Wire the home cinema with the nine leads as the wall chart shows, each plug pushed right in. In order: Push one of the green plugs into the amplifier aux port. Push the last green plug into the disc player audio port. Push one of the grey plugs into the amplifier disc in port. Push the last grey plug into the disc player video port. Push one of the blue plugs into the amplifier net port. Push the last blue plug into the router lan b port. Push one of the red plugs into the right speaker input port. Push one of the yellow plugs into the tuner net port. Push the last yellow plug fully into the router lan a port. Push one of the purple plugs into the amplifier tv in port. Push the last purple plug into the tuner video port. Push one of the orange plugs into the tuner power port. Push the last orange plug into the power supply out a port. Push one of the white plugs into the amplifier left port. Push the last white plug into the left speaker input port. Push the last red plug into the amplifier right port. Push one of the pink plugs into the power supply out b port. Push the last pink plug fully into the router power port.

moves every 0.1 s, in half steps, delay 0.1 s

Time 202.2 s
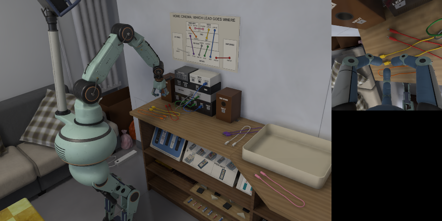C527 R478704708498592539497539408022t500481633i517509632m484510633e438581648

R523562518
R519552516
R516540515
R510528513
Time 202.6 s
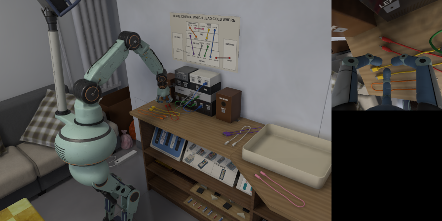C527 R482716711500593537497537407022t500481633i517509632m484510633e442589652

R506514507501500498500
hold
hold
hold
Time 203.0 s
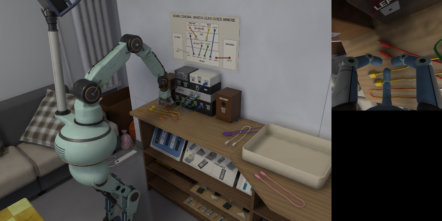C527 R484720713501593537497537407022t500481633i517509632m484510633e443593654

Rt500480507
Rt500476509
Rt500477507
Rt500486503
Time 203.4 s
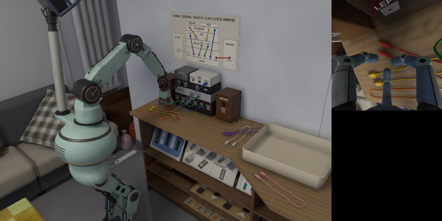C527 R484720713501593538497538407033t500465639i517509632m484510633e443593653

hold
hold
hold
Rt500501499
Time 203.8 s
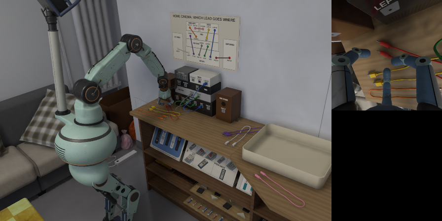C527 R484720713501593538497538407041t500452642i517509632m484510633e443593653

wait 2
R501512507500496500500t500501499
R505526515500492500500
R505534515500492500500
R503534508
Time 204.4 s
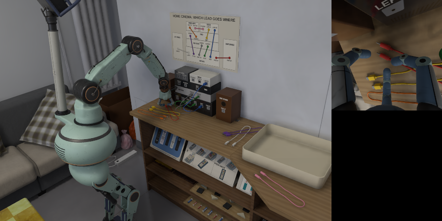C527 R484724715499593537501537407041t500453640i517509632m484510633e445598655

R501528503500498500500
R500518500
R500510500
hold
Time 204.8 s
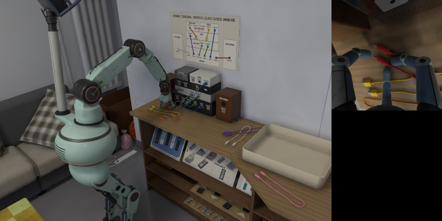C527 R484729715499593537502537407041t500453640i517509632m484510633e446601656

hold
Ri493496502m507496502
hold
Ri493496502m507496502
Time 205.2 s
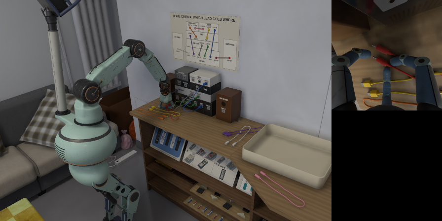C527 R485729715499593537502537407034t500453640i513507634m488507635e446601657

Ri491495498m507495501
Ri490495497m507495500
Ri490495496m508495498
Ri489497494
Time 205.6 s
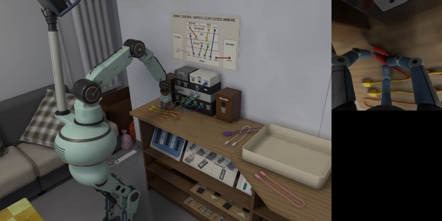C527 R485729715499593537502537407027t500453640i508502636m491502637e446601656

Rt500499500
Rt500499501i490499495m508499497
hold
Rt500499501
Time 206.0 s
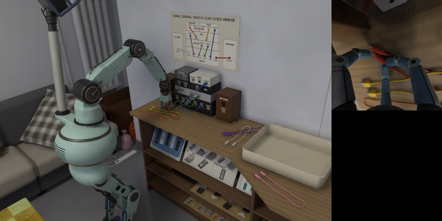C527 R485729715499593537502537407027t500452641i508502636m491501637e446601656

Rt500499501
R500500500
R500492500
R500482500
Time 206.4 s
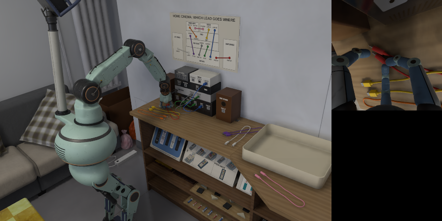C527 R484729715499593537502537407028t500451642i508502636m491501638e446601656

R497470497
R492464493
R489464489
R487470488
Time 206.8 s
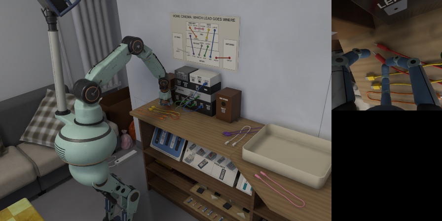C527 R484722714499593538502538407027t500451642i507502636m491501638e445596655

R489476489
R490482492
R495490496
hold
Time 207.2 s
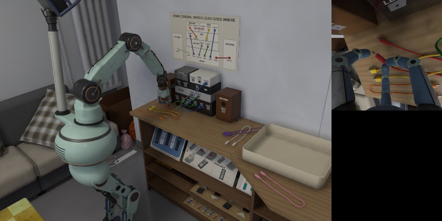C527 R481717712499593538502538407027t500451642i507502636m491501638e442591653

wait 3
Rt500501501
Rt500521499
Rt500515503
Rt500515503
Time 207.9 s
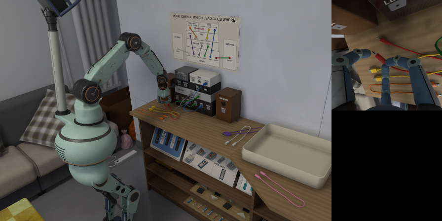C527 R481717712499593537502537407020t500462643i507502636m491501638e442590653

Rt500515501
Rt500517499
Rt500518497
Rt500520495
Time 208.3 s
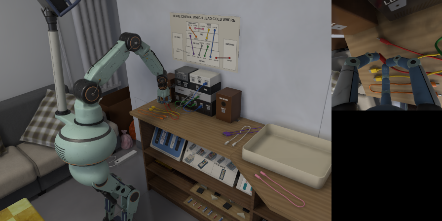C527 R481717712499593537502537407013t500474646i507503636m491502639e442590653

hold
hold
Rt500501503
Rt500498505
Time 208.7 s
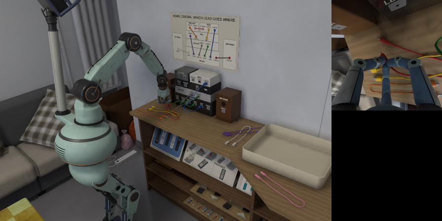C527 R481717712499593537502537407004t500489644i507505637m490503639e442590653

Rt500498505
Rt500497503m509499495
Rt500498500
Rt500500496
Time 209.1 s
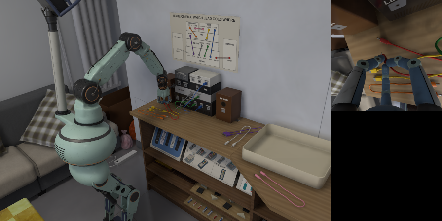C527 R481717712499593537502537407006t500485650i507504636m490502639e442590653

hold
hold
Rt500503499
Rt500504500
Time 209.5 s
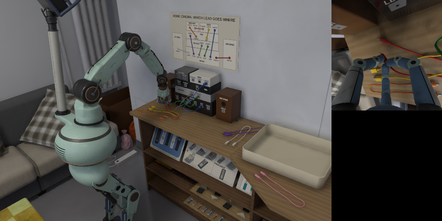C527 R481717712499593537502537407005t500485646i507504636m490502639e442590653

Rt500505500
Rt500506500
hold
Rt500504498
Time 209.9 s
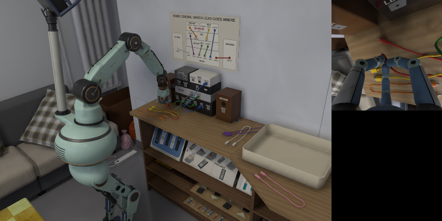C527 R481717712499593537502537407004t500487647i507504636m490502639e442590653

hold
hold
hold
hold
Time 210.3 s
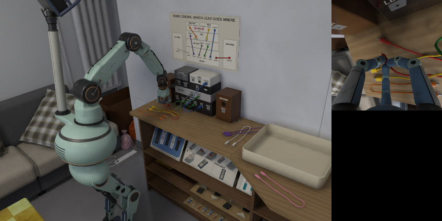C527 R481717712499593537502537407003t500488647i507504636m490503639e442590653

R500486496
R499472491
R501458487
R502446486499500502500
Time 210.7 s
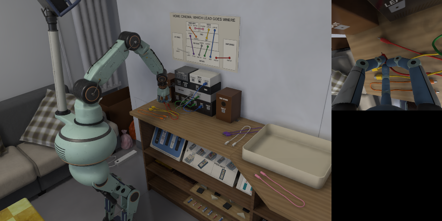C527 R481714711499593537502537407003t500488647i507504636m490503639e441588651

R500438483
R501430481
R500428483500502500500
R502428484503504499500
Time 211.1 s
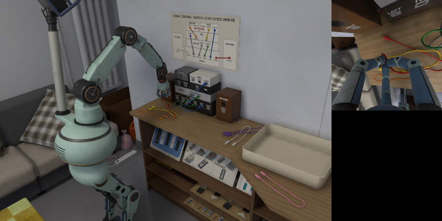C527 R481701708499593537502538407004t500488647i507504636m490503639e437579646

R503430486503506499500
R507428488501506498500
R508428490502508496500
R510428491504510495500
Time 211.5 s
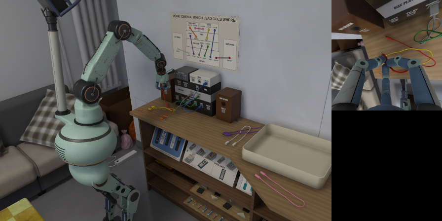C527 R483683704502592539498539408004t500488647i507504636m490503639e429567637

R514428493506512496500
R515428495506514496500
R516430498509516495500
R516428498509518495500
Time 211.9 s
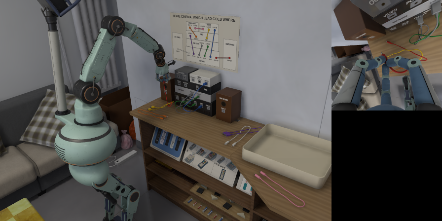C527 R485669703508590542492543410004t500488647i507504636m490503639e424562633

R516430498509518495500
R515430500510518496500
R515430500510518496500
R516430498511518494500
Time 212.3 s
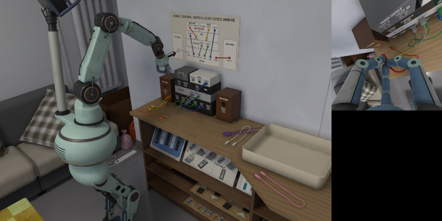C527 R489652703519586547480551416004t500488647i507504636m490503639e416556626

R519430497511516494500
R519428497513516495500
R518428499512516496500
R516430498512516496500
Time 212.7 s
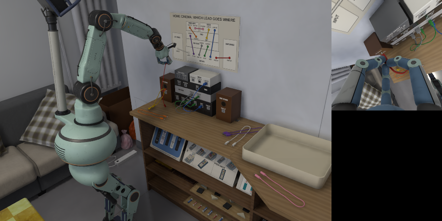C527 R493638702528581551473558423004t500488647i507504636m490503639e412553622

R516430498513516495500
R518430499515516495500
R518430499515516495500
R515434500514516497500
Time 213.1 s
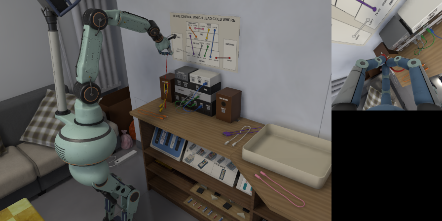C527 R497622702537575555466566433004t500488647i507504636m490503639e407551618

R513438499512514496500
R513444499512512496500
R512454498510510497500
R511462500510508497500
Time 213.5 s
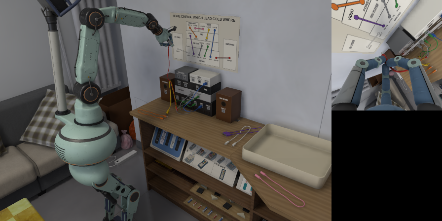C527 R501608702545568558461574445004t500488647i507504636m490503639e403549615

R508470501507506499500
R504478500505504498500
R503488499
hold
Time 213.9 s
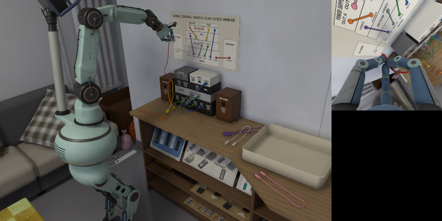C527 R502602702548564560460576449004t500488647i507504636m490503639e402549614

hold
R499500502
hold
hold
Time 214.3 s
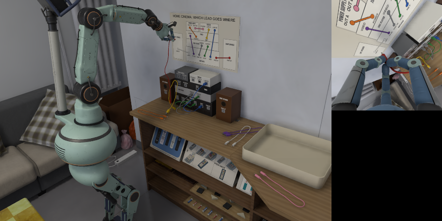C527 R502601702548564560460577450004t500488647i507504636m490503639e402549614

hold
hold
hold
hold
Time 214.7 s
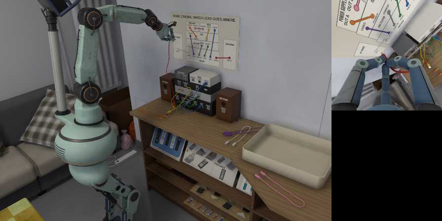C527 R502601702548564560460577450004t500488647i507504636m490503639e402549614

hold
hold
hold
hold
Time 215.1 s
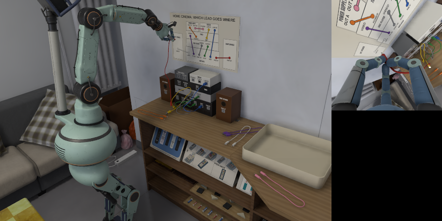C527 R502601702548564560460577450004t500488647i507504636m490503639e402549614

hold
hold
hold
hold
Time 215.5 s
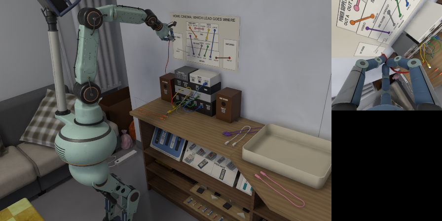C527 R502601702548564560460577450004t500488647i507504636m490503639e402549614

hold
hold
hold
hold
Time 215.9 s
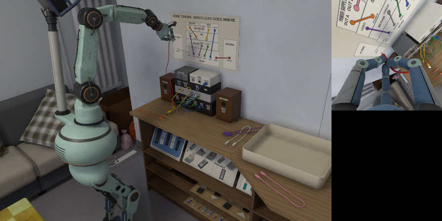C527 R502601702548564560460577450004t500488647i507504636m490503639e402549614

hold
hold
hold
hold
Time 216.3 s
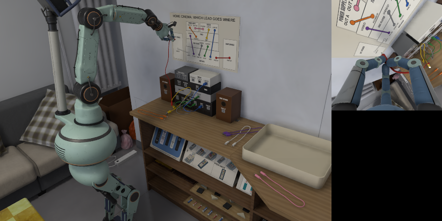C527 R502601702548564560460577450004t500488647i507504636m490503639e402549614

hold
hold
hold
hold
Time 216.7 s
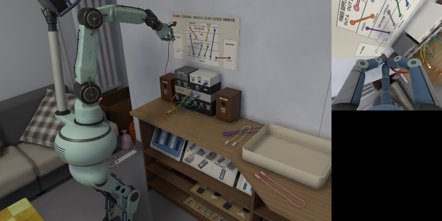C527 R502601702548564560460577450004t500488647i507504636m490503639e402549614

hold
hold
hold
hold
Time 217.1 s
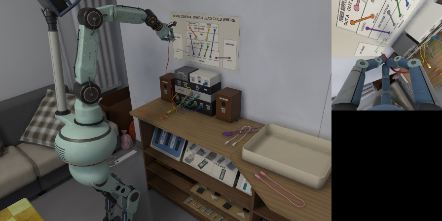C527 R502601702548564560460577450004t500488647i507504636m490503639e402549614

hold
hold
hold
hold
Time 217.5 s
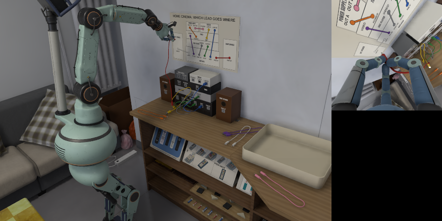C527 R502601702548564560460577450004t500488647i507504636m490503639e402549614

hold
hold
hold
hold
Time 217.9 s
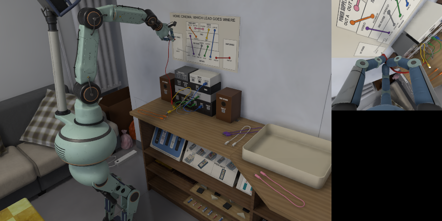C527 R502601702548564560460577450004t500488647i507504636m490503639e402549614

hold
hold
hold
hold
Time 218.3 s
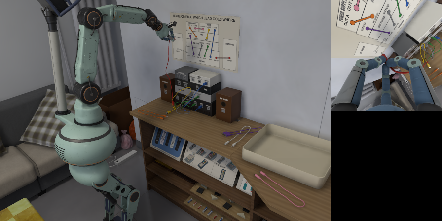C527 R502601702548564560460577450004t500488647i507504636m490503639e402549614

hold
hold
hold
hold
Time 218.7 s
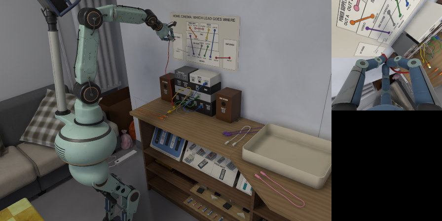C527 R502601702548564560460577450004t500488647i507504636m490503639e402549614

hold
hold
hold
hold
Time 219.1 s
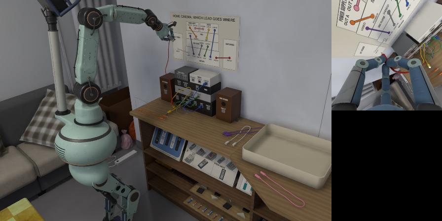C527 R502601702548564560460577450004t500488647i507504636m490503639e402549614

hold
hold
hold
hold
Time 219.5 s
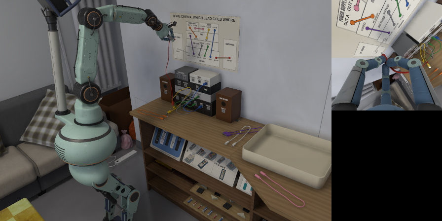C527 R502601702548564560460577450004t500488647i507504636m490503639e402549614

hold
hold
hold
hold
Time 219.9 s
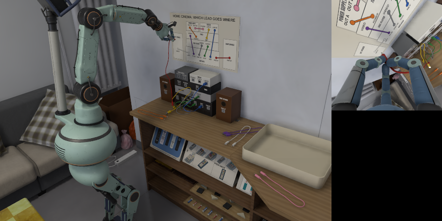C527 R502601702548564560460577450004t500488647i507504636m490503639e402549614

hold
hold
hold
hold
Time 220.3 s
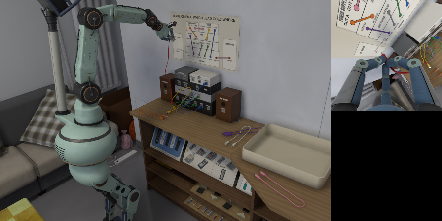C527 R502601702548564560460577450004t500488647i507504636m490503639e402549614

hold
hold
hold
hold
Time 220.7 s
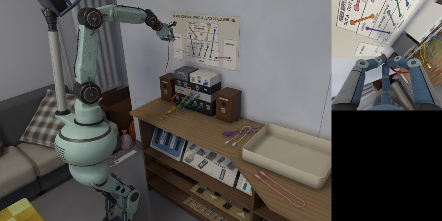C527 R502601702548564560460577450004t500488647i507504636m490503639e402549614

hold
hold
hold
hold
